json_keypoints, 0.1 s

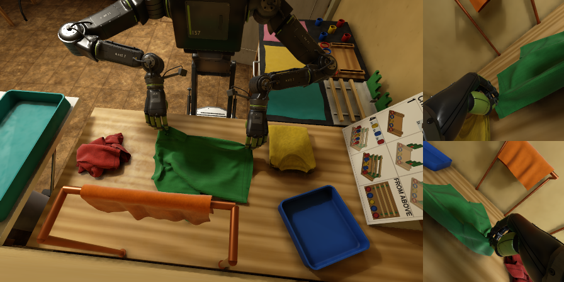R 455 -130 149, 21 4 -98, 96 17 21, 0, tips 16 47 121, 22 59 125, 4 57 124, -12 55 122, -28 57 109. L 481 197 107, 20 0 -98, -98 0 -20, 0, tips 17 -46 122, 22 -60 126, 4 -56 124, -12 -52 122, -27 -53 109. Base. Camera 907 92 812, -51 -5 -86, -10 100 0
{"right": {"points": [430.3, -134.0, 266.4, 445.4, -131.5, 146.9, 464.7, -128.1, 151.1], "thumb": [16.1, 47.5, 120.7], "index": [22.2, 59.5, 125.2], "middle": [4.3, 57.3, 123.8], "ring": [-12.2, 54.7, 121.6], "little": [-27.9, 56.5, 109.0]}, "left": {"points": [457.2, 196.7, 224.7, 471.5, 197.2, 105.2, 491.1, 197.1, 109.2], "thumb": [16.9, -46.3, 121.6], "index": [21.6, -59.7, 125.9], "middle": [4.0, -56.1, 124.4], "ring": [-12.3, -52.0, 121.8], "little": [-27.3, -53.4, 109.4]}, "base": [0.0, 0.0, 0.000]}

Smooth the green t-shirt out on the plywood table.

{"right": {"points": [408.3, -134.0, 244.0, 419.6, -131.7, 124.2, 438.9, -128.0, 127.7], "thumb": [19.0, 66.2, 110.7], "index": [20.3, 43.3, 118.8], "middle": [4.0, 53.1, 121.6], "ring": [-12.2, 55.0, 121.6], "little": [-27.8, 56.5, 109.0]}, "left": {"points": [440.1, 196.1, 208.1, 451.3, 196.7, 88.2, 471.0, 196.7, 91.7], "thumb": [18.6, -67.6, 110.6], "index": [20.3, -41.3, 118.5], "middle": [4.4, -49.7, 121.3], "little": [-27.2, -53.4, 109.4]}, "base": [0.1, 0.0, 0.000]}
